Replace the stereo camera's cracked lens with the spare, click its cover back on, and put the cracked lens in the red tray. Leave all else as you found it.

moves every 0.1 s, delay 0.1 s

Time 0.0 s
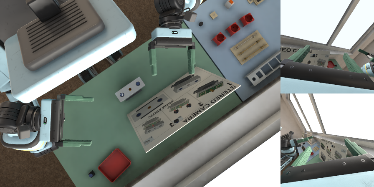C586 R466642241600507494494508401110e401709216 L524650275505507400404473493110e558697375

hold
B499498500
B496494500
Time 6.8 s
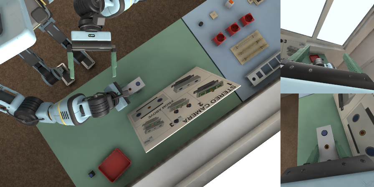C586 R490732272554576537556500417048e386710248 L465650273506507400404473493110e497697373

R500500499500500500490
R500500499500500500490
hold
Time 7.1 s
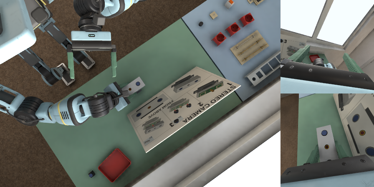C586 R490732272554576537556500417048e385711247 L465650273506507400404473493110e497697373

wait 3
R500497499
R500493499
R500487499
R500482499
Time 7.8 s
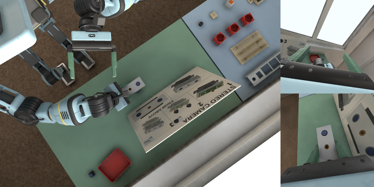C586 R490732272554576537556500417048e385710247 L465650273506507400404473493110e497697373

R500481501
R499479500
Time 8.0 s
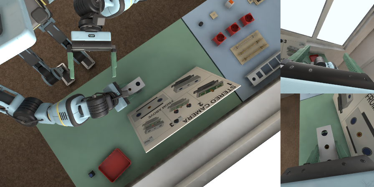C586 R490728272554576537556500417048e386708247 L465650273506507400404473493110e497697373

R495478495
R488480489 L501500499
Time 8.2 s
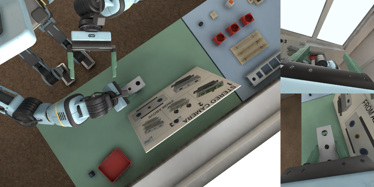C586 R490723272554576536556500417048e387706246 L465650273506507400404473493110e497697373

R482482483 L506501493502499500500
R477485478 L512505486506497500460
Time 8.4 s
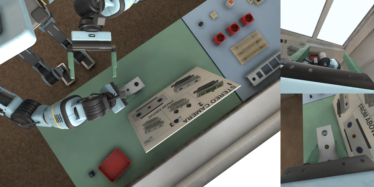C586 R487718270554576536556500417048e386705243 L465650273506507400404473493110e497697373

R474490475 L519516479510495500460
R473496474 L525528475513493500460
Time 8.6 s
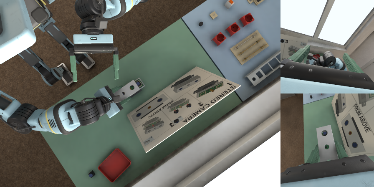C586 R482715265554576536556500417048e382705239 L468651270508511401404473490103e498696370

R474503475e478513484 L522542481514492500460
R474508475 L514552491515492500466
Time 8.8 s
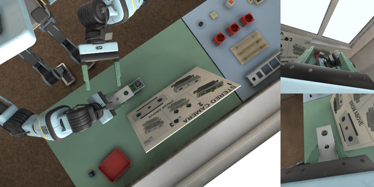C586 R476714259555576536556500417048e377707234 L473657264513520403405475482074e498695367

R476514477 L507557500516492500500
R478519478 L502557506516492500500
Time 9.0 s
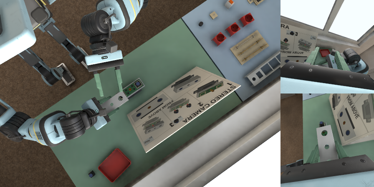C586 R470715253554576536556500417048e372710231 L477668262519531407406477474046e497697366

R481524481 L498557510516492501500
R483529484 L496556512516492501500
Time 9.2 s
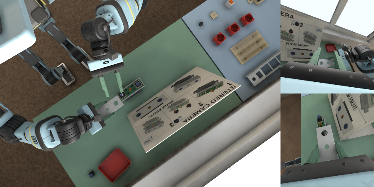C586 R465720249554576536556500417048e367713228 L477681263524542413408481466040e497699367

R487532488 L495555513516492500500
R491532491 L495556514516492500500
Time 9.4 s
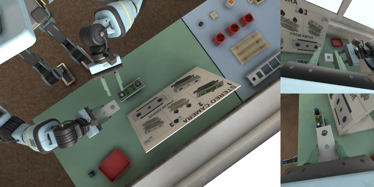C586 R461726245554576537556500417048e362717227 L476693266529552420410485458040e496701367

R494529494 L496554513515492500500
R497524496 L497547510513493500500e493518491
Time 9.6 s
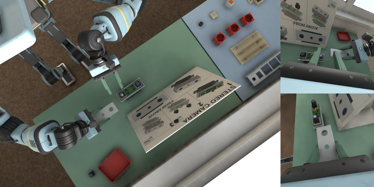C586 R459733243554576537556500417048e358721227 L475706269534561429413491451040e495704366

R499517499 L498534504510495500500e494514490
R500510500 L500521500506497500500
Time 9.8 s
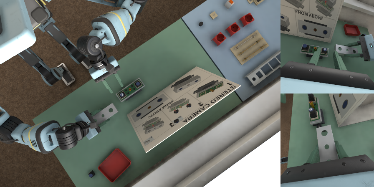C586 R459739242554576537556500417048e356723227 L475716271538568437416496446040e494708364

R500504500 L501509499503498500500
R500501500500501500500
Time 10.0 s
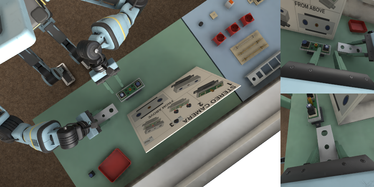C586 R459741242554576537556500417048e355724228 L475721271539571441417499444040e493710363

hold
hold
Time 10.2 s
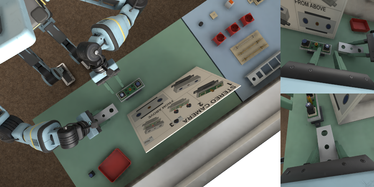C586 R459741242554576536556500417048e355724228 L475722271540572443418500443040e493710362

hold
hold
R500504500 L502504497
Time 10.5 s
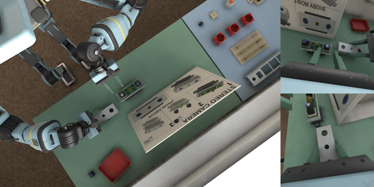C586 R458741242554576536555500417048e355724228 L475722271540572443418500443040e493710362

R499509500 L505508493
R499509500 L508513489
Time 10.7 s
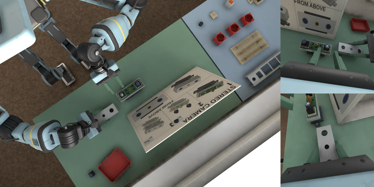C586 R458743242554576536555500417048e355725228 L475723270540572443418500443040e493710362

R500505499e500505503 L510516487
R500503499 L508514489
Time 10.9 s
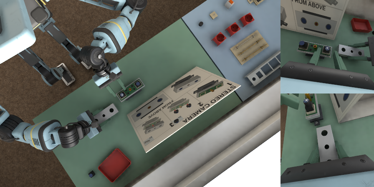C586 R458744242555576536555500417048e355726228 L477726268540572443418500443040e492711362

L506510492
L504507495
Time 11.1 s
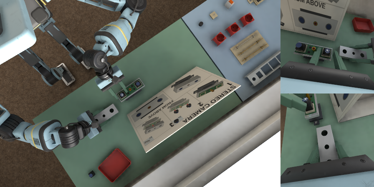C586 R458745242554576536555500417048e355727229 L479729265540572443418500443040e492713361

L502505497
hold
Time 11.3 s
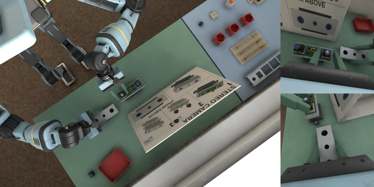C586 R458745242555576536555500417048e355727229 L480730264540572443418500443040e492713361

hold
R500500500500500500528 L500500500500500500460
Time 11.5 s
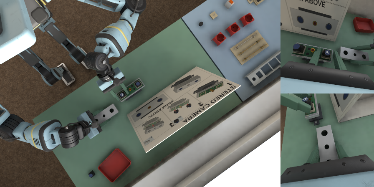C586 R458745242554576536555500417048e355727229 L480731264540572443418500443040e491713361

hold
hold
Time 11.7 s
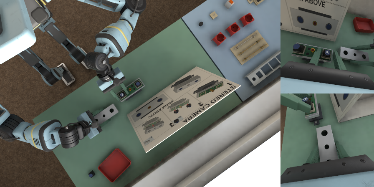C586 R458745242554576536555500417057e355727229 L480731264540572443418500443032e491713361

hold
hold
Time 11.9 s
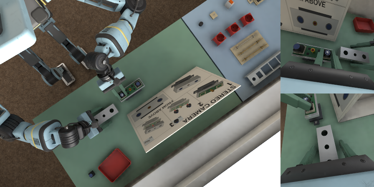C586 R458745242554576536555500417076e355727229 L480731264540572443418500443023e491713361

hold
R500492500 L500495499
R500484499 L500489500
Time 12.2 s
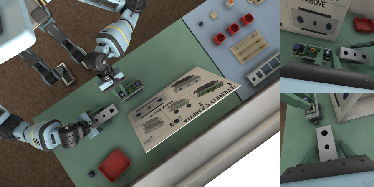C586 R458745242555576536555500417076e355727229 L480731264540572443418500443023e491713361

R498478494500506500500 L500480501
R496477488500512500500 L503477504
